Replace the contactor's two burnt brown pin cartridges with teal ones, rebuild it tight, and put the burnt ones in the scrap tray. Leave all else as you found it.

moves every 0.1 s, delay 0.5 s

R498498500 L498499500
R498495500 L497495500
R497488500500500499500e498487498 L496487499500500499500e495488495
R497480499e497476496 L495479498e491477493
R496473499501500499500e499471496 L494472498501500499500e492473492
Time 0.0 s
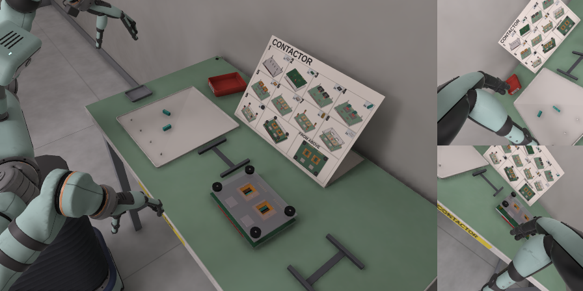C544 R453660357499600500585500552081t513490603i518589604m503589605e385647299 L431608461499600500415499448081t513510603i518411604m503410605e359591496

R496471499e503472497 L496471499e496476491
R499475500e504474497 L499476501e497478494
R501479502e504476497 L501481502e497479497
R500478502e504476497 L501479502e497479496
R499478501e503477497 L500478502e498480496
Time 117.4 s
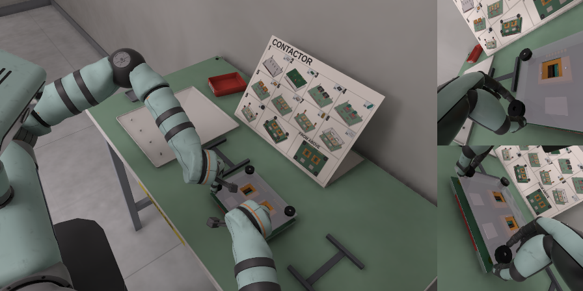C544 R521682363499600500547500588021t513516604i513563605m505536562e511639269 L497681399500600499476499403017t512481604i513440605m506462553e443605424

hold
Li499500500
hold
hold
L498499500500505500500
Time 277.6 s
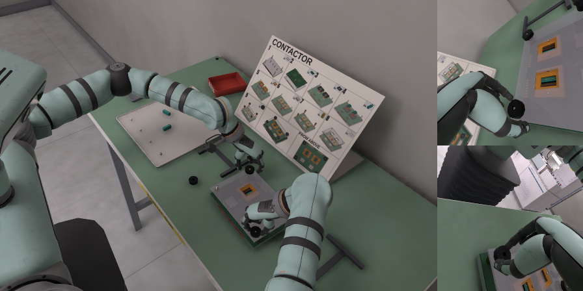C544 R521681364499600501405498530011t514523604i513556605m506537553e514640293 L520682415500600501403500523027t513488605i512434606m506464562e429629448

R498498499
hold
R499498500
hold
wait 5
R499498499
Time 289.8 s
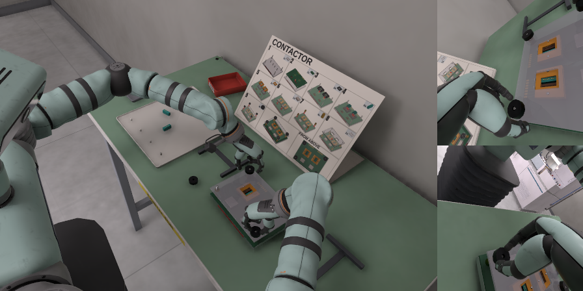C544 R521680364498600502405498530010t511523604i513553605m506537553e514639293 L520682415500600501403500523027t513488605i512434606m506464562e429629448

Rt502508498i501492497m500500499
Rt502508498i501491497
Rt502509498
R499503499i501490497m500500499
R499504499
R499505499
R499506499
R499507499
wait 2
R500499500500500500500t502508498i501492497
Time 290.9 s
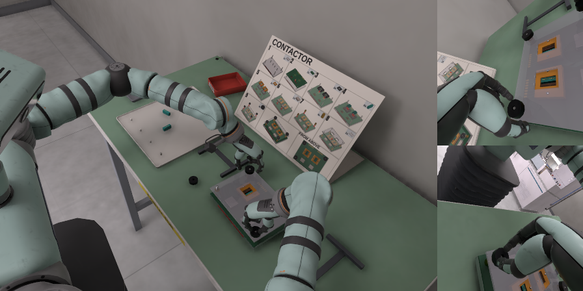C544 R520680364499600502405498530005t512526603i513551605m506537553e514639293 L520682415500600501403500523027t513488605i512434606m506464562e429629448

Rt501501500i500499499m500500503
Rt501494501i500507500m500499504
Rt500490501i499509501m499499505
Rt499489501i499509501
Rt500488501m500500505
Rt500494501i500501500
Rt500499500m500500502
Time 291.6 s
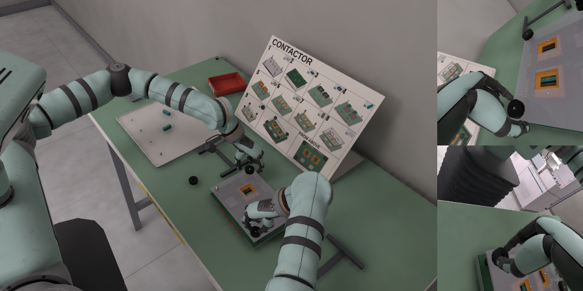C544 R521680364499600502405498530005t513527603i513552604m506537555e514639293 L520682415500600501403500523027t513488605i512434606m506464562e429629448

Rt500502500m500500501
hold
hold
hold
hold
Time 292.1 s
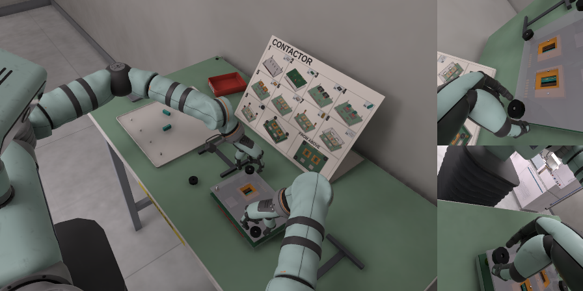C544 R521680364499600502405498530020t513516604i513561605m505536562e514639293 L520682415500600501403500523027t513488605i512434606m506464562e429629448

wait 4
R498499500500507500500
R498499500500519500500
R499499499500528500500
R499498498500530500500
R499498498500530501500
R499499499500530501500
R500499500500530500500
R499498500500530500500
R499498500500530501500
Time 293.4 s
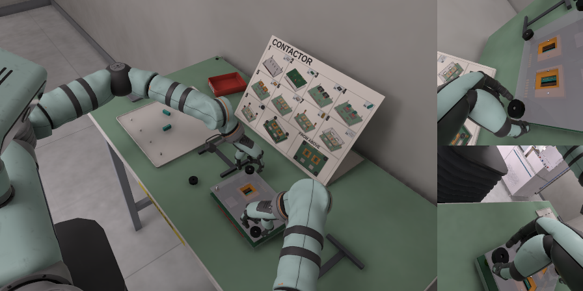C544 R521680364499600502419498558019t513517604i513561605m505536562e514640283 L520682415500600501403500523027t513488605i512434606m506464562e429629448

R499498500500523500500
R498499500500510500500
R498499501501502500500
hold
hold
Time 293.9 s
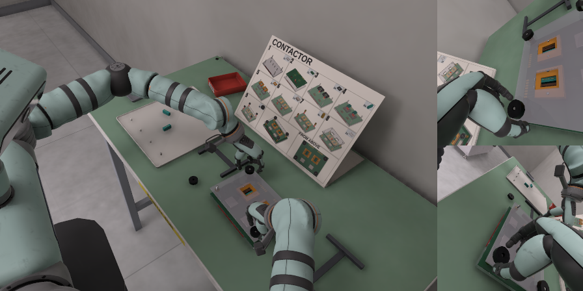C544 R521680364499600501464499593019t513517604i513561605m505536562e512638271 L520682415500600501403500523027t513488605i512434606m506464562e429629448

hold
hold
hold
Rt500505500i500495500
hold
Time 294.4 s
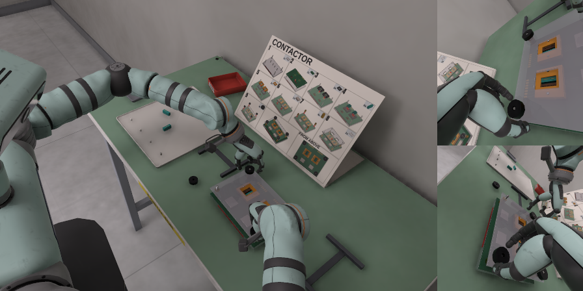C544 R521680364499600502479498598019t513517604i513561605m505536562e511637269 L520682415500600501403500523027t513488605i512434606m506464562e429629448

Rt500505500i500495500
Rt500504500i500499500
Rt500503499i500496499
Rt500506498i501492498m500500499
Rm500500498
Rt500506499m500500497
Ri501495499
Rt501505499i501495499m500500498
R499499500t501506499i501494499m500500498
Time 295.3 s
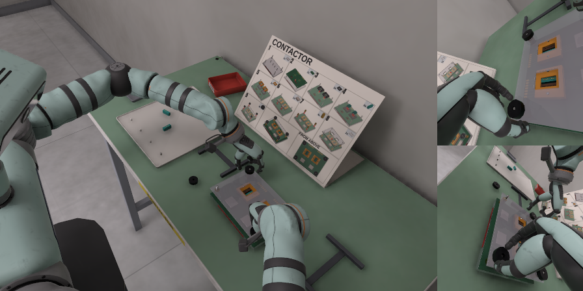C544 R521680364499600502479498598013t513522605i513557606m505536562e511637269 L520682415500600501403500523027t513488605i512434606m506464562e429629448

Rt501507498i501492498m500500497
Ri501492497
Rt501508498i501491497m500500498
Ri501490496m500500498
hold
R499498499m500501498
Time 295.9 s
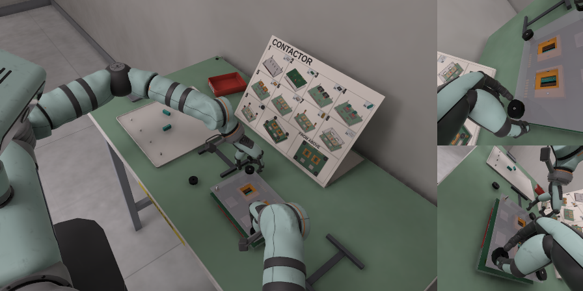C544 R521679364499600502479498598005t513527603i514553605m506536558e511637269 L520682415500600501403500523027t513488605i512434606m506464562e429629448

hold
Rt501504499i501493498
Rt501503499i501495499m500501499
Rt500501500i500497499
Rm500500501
hold
R499499500
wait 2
R499499500500493500500
R499499500500481500500
R499499500500473500500
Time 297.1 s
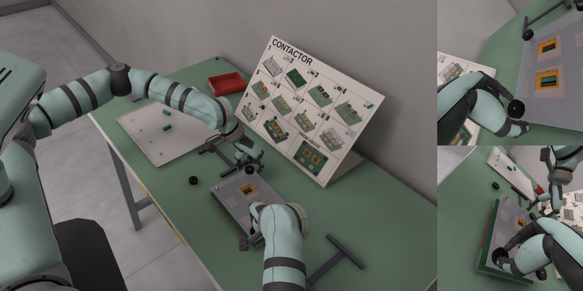C544 R521679364499600502479498598006t513527604i513553605m506537554e511637269 L520682415500600501403500523027t513488605i512434606m506464562e429629448

R499499500500470499500t500503499i501495499
R499499500500469499500
R498499500500470500500m500500501
R498499500500470500500
R498499500500470499500i501495499m500500502
R499499500500470499500t500505499i501494499
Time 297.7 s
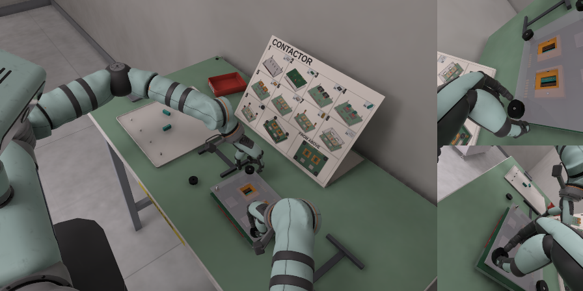C544 R521679364499600502450498587004t513528604i513552604m506537554e512639274 L520682415500600501403500523027t513488605i512434606m506464562e429629448

R499499500500477499500i501495499
R499499500500489499500t500503499i500497499
Rt500504499i500497499
Rt500505499i500497499
R498498500500500500500t500505499i501496499
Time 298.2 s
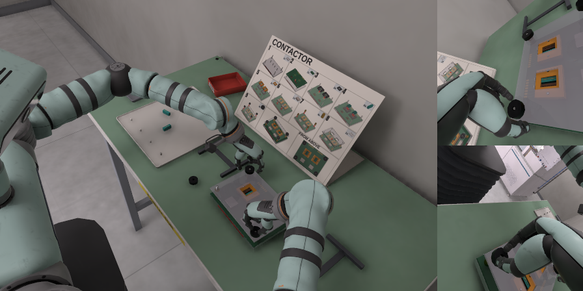C544 R521679364498600502410498545005t513527604i514551604m506537555e514640287 L520682415500600501403500523027t513488605i512434606m506464562e429629448

Rt500506498i501496499m500500499
R499499500t500507498i500496499
Rt500506498i500495498m500500498
Rt500506498
Ri501494498m500500498
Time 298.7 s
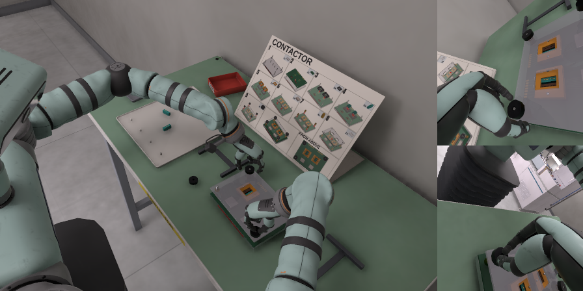C544 R521679364499600502405498530000t514529603i514545603m506537556e514640293 L520682415500600501403500523027t513488605i512434606m506464562e429629448

Rt500503499i500498499m499500500
Rt500494502i499507502m500499504
Rt499485502i498516502
Rt500484502i499517502m500500507
Rt499485501
Rt500493501
Rt500498500
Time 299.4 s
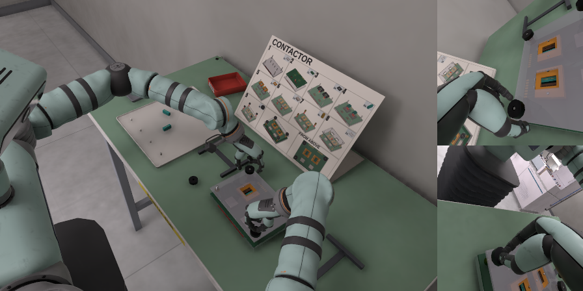C544 R521679364499600502405498530000t513534602i514543603m505537554e514640293 L520682415500600501403500523027t513488605i512434606m506464562e429629448

Rm500500501
hold
hold
hold
hold
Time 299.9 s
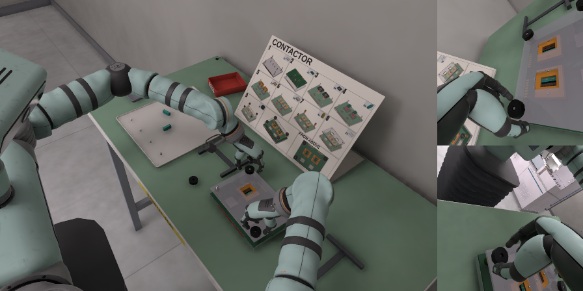C544 R521679364499600502405498530019t513517604i513561605m505537562e514640293 L520682415500600501403500523027t513488605i512434606m506464562e429629448

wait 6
R498498500500501500500
R498498500500502500500
hold
R499499499
hold
hold
hold
hold
hold
Rt500503500i500497500
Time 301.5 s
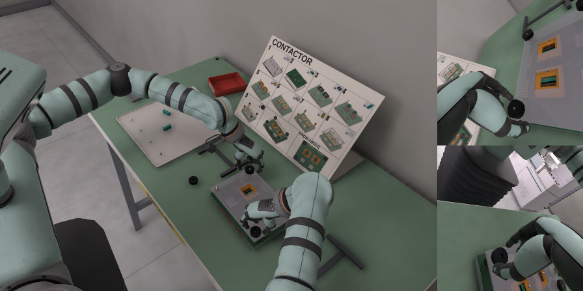C544 R521679364498600502405498531019t513517604i513561605m505537562e514640292 L520682415500600501403500523027t513488605i512434606m506464562e429629448

Rt500504500i500496500
Rt500504500
Rt500504500i500496500
Rt500503500i500496500
Rt500503500i500496500
Rt500503500i500496500
Rt500503500i500496500
Rt500503500i500496500
Rt500504500i500496500
Ri499500500
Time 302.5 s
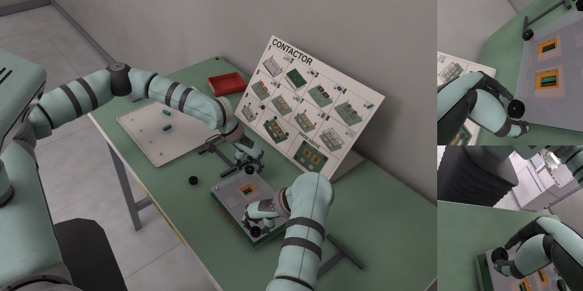C544 R521679364498600502405498531011t513523604i513556605m505537562e514640292 L520682415500600501403500523027t513488605i512434606m506464562e429629448

Rt500504500i500501500
Rt500501499i501496499
R498499500t500506498i501491498m500500499
Rt501511496i502486495m500500497
Rt501513496i502485495
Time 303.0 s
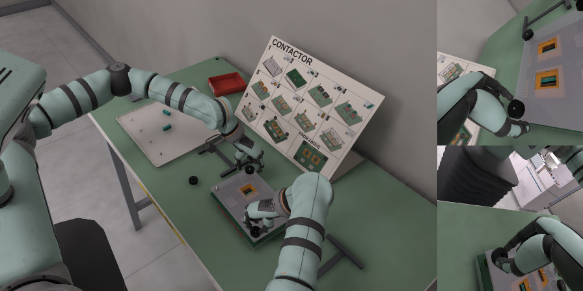C544 R521679364498600502405498531004t513527604i513551606m505537562e514640292 L520682415500600501403500523027t513488605i512434606m506464562e429629448

Rm500500497
Rm500500497
hold
Rm500500497
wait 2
Rm500500498
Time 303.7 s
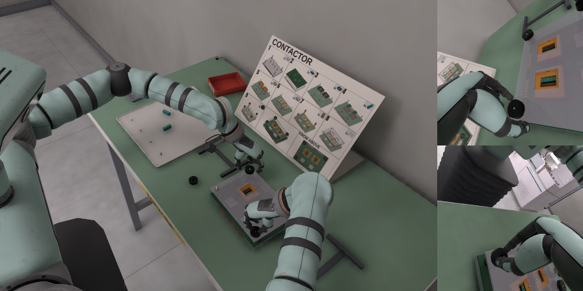C544 R521679364499600502405498531004t513527604i513550606m505537559e514640292 L520682415500600501403500523027t513488605i512434606m506464562e429629448

hold
R499498499
Rm500500498
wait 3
R499498499500499500500
R499498500500495500500
R498498500500491499500
R498498500500490499500
R499498500500490500500
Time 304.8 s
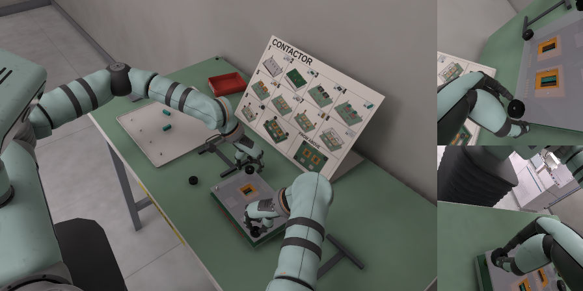C544 R521679364498600502405498531004t513527604i513550606m506537553e514640292 L520682415500600501403500523027t513488605i512434606m506464562e429629448

R499499499500490500500
R499499499500490500500t500507497i501493497
R498498500500490500500t499494502i499506502m500500502
R499499500500503500500t499498502i499501502m500499510
R499499499t500500502i500500502
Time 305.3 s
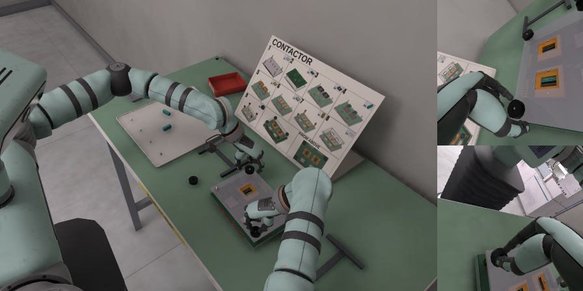C544 R521679364499600502402498519000t513532603i514546605m506537553e514639295 L520682415500600501403500523027t513488605i512434606m506464562e429629448

Rt500502501i500497500
Rt500504500
Rt501503499i501496499
R499499500m500500499
Rt501497499i500503500
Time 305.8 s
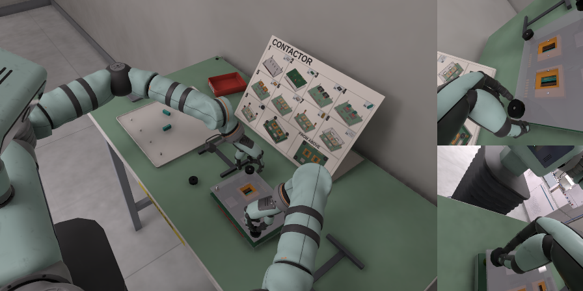C544 R521679364498600502401498511000t512532604i514545605m506536559e514638298 L520682415500600501403500523027t513488605i512434606m506464562e429629448

Rt501488500i499513500m499500500
Rt500485500i498519500
Rt500486501
Rt500493500i499513498
Ri500504499
hold
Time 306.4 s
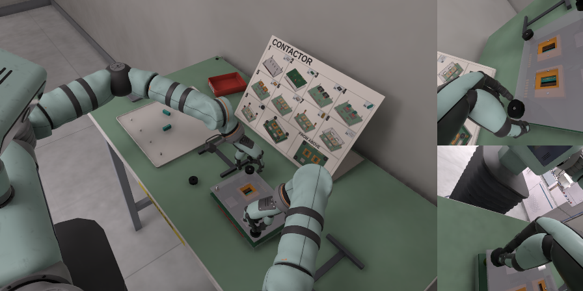C544 R521679364498600502401498512000t512533604i514543605m506536562e514638298 L520682415500600501403500523027t513488605i512434606m506464562e429629448

Ri500499501
hold
hold
hold
Ri500499500
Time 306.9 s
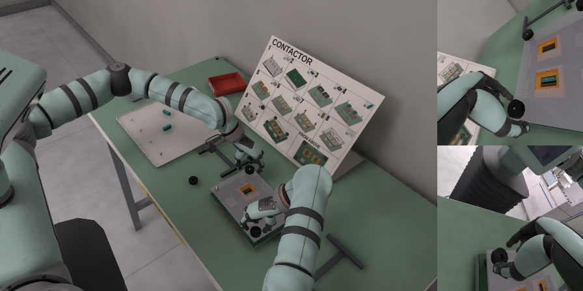C544 R521679364498600502401498512019t513518604i513562605m505536562e514638298 L520682415500600501403500523027t513488605i512434606m506464562e429629448

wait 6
R498498499500501500500
R498498500500502500500
R499498500
hold
hold
hold
hold
hold
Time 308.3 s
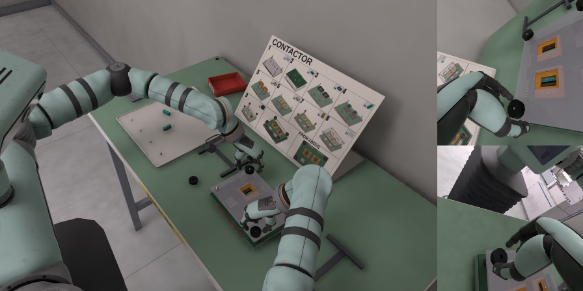C544 R521679364498600502401498514019t513518604i513562605m505536562e514638297 L520682415500600501403500523027t513488605i512434606m506464562e429629448

hold
Rt500504500i500495500
hold
Rt500504500i500495500
Rt500504500i500494500
Rt500504500i500495500
Rt500504500i500494500
Rt500504500i500494500
Rt500504500i501494500
Rt500504500i501494500
Rt500504500i501494499
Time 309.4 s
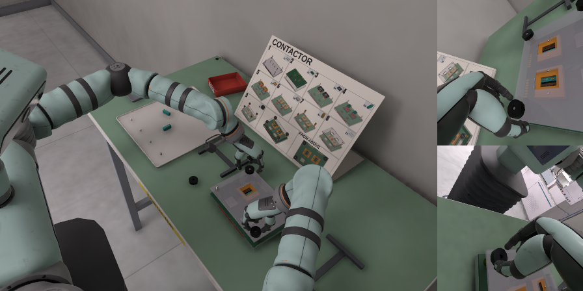C544 R521679364498600502401498513011t513522604i513556606m505536562e514638297 L520682415500600501403500523027t513488605i512434606m506464562e429629448

Rt499504500i500494499
Rt500504500
Rt500504500i500498500
Rt500505500
Rt500505500
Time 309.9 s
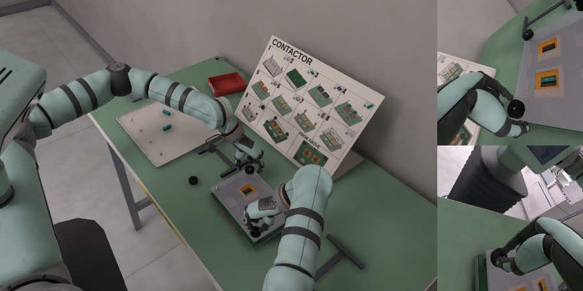C544 R521679364498600502401498513000t513528604i514547606m505536562e514638297 L520682415500600501403500523027t513488605i512434606m506464562e429629448

Rt500507498i501493498m501500499
Rt502516493i503483493m501500498
Rt503522490i505478489m500500497
Rt504528485i506473484m500500497
Rt504521490i504480489m500500497
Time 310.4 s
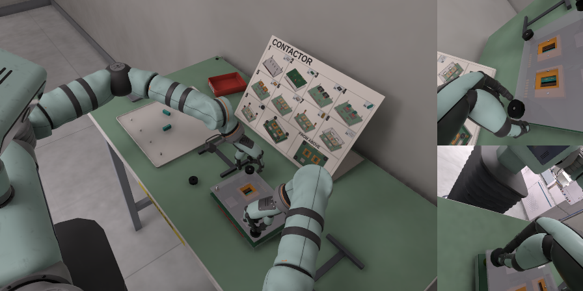C544 R521679364498600502401498513000t513533605i514543606m505536562e514638297 L520682415500600501403500523027t513488605i512434606m506464562e429629448

Rt505518492i503483491m500500497
Rt509524487i505479486
Rt507519490i503485490m500500497
hold
Rt506501501i500502502m500500498
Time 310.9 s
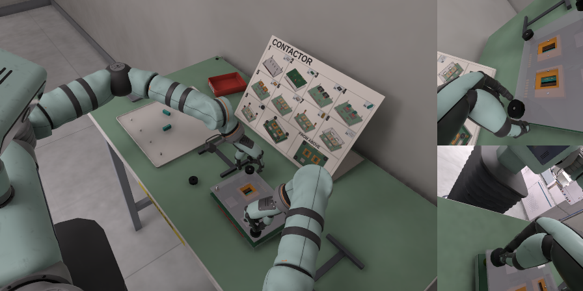C544 R521679364498600502401498513000t510535604i514540604m505536560e514638297 L520682415500600501403500523027t513488605i512434606m506464562e429629448

Rt506500501
Rt506500501i500503502m500499500
Rt505498501i499505502m500499501
Ri499504502m500500502
Rt505498501m500500503
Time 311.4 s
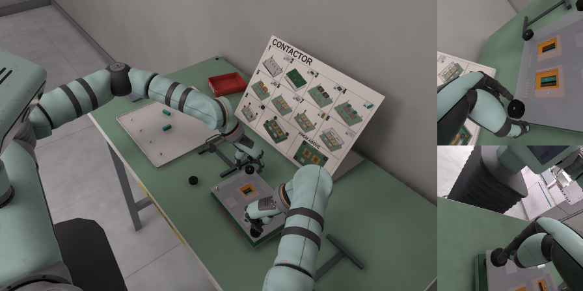C544 R521679364498600502401498513000t508546599i517527599m505537556e514638297 L520682415500600501403500523027t513488605i512434606m506464562e429629448

Rt506501500i500501500m500500502
Rt506502500i500500499
Ri500501500
Rt508520489i504484489m500500498
hold
R499499500500504500500t507517491i502488492
R499499499500514500500t506499500i499505502m500499501
R499499499500525500500t505477505i496528508m500499503
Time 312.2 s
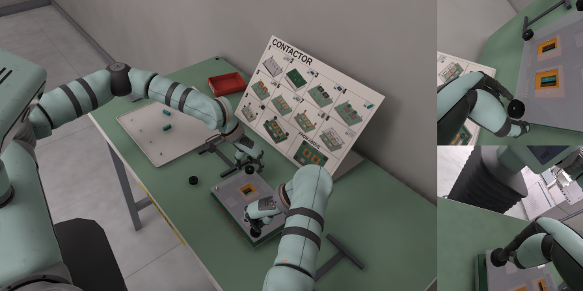C544 R521679364498600502401498513000t508543601i516532601m505537558e514638297 L520682415500600501403500523027t513488605i512434606m506464562e429629448

R499499499499535501500t504467505i496537506m500500503
R499498499499542502500m500500504
R499498499500545501500i497528505
R499499500500546501500t502490501
R498499500500546501500
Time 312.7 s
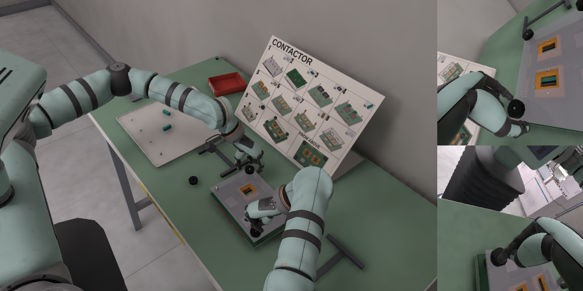C544 R521679364498600502404498528000t508545600i516530599m505537558e514640292 L520682415500600501403500523027t513488605i512434606m506464562e429629448

R498498500500546501500
R498498500500545501500
R499498500500545501500
R499498501500545501500
R498498501499545501500
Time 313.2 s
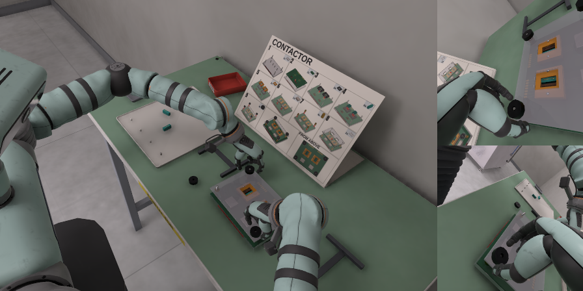C544 R521679364498600501447498585024t512515604i513565605m505537562e512640276 L520682415500600501403500523027t513488605i512434606m506464562e429629448

R498498501499545501500
R499497501500546501500
R499497500499546501500
R499498500498541500500
R499498500498532500500
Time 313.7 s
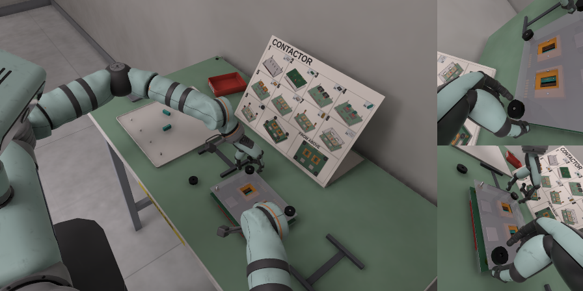C544 R521679363497600502531499595026t512513605i513565606m505537562e511633267 L520682415500600501403500523027t513488605i512434606m506464562e429629448

R498499500499521500500
R498499500499509499500
hold
R499498499499500500500
hold
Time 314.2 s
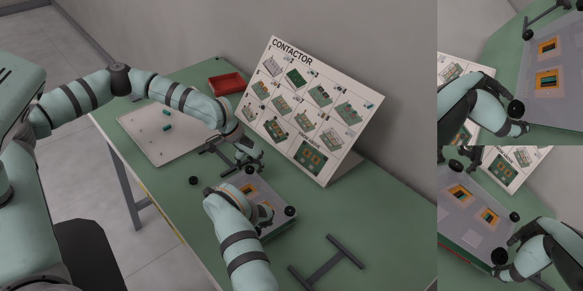C544 R521679363497600504592502540026t512513605i513565606m505537562e514630279 L520682415500600501403500523027t513488605i512434606m506464562e429629448

hold
R499499500500503500500
R499500500500507500500
R499501500499511499500
R499502500498514499500
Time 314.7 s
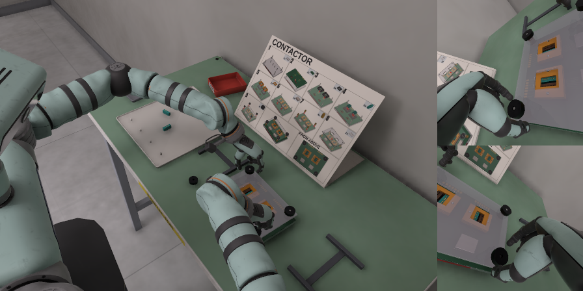C544 R521679363498600503598502522026t512513605i513565606m505537562e515628284 L520682415500600501403500523027t513488605i512434606m506464562e429629448

R498502500498516500500
R498502499499517500500
R498502499499515499500
R498501499499513499500
R499500500499510500500
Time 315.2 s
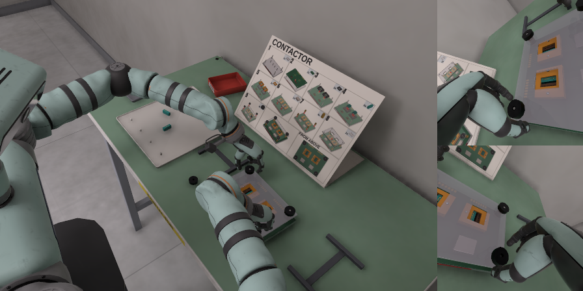C544 R521679363498600503599502512026t512513605i513565606m505537562e515627287 L520682415500600501403500523027t513488605i512434606m506464562e429629448

R499500500499506500500
R499499500
hold
hold
Rt500504500i500496500
